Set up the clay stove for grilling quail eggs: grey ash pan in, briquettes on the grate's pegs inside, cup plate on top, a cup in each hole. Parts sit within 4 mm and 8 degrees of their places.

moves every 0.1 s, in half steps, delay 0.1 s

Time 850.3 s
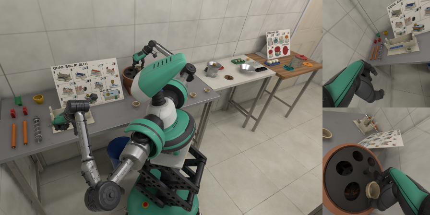C539 R473687606490597522410501456031t515513624i515572625m506545563r490543556l478542551e567671575 L416667410500600500589500455030t515484624i515423626m507456574r490460566l479461559e468668337

Rt500499500i500502500
Rt500498500i500503500
Rt500495500i500508500m500500502r500500501l500499501
Rt500495500i500512500m500499506r500498503l501497503
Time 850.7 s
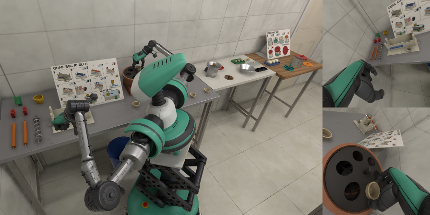C539 R473687606490597522410501456034t515511624i515575625m506545563r490542556l478542551e567671575 L416667410500600500589500455030t515484624i515423626m507456574r490460566l479461559e468668337

Rt500498500i500512500r500499506l500499504
Rt500501500i500509500m500500506r500499504l501499503
R500498500t500502500i500501500m500500506r500500503l501500505
R500484500i500497500r500500502
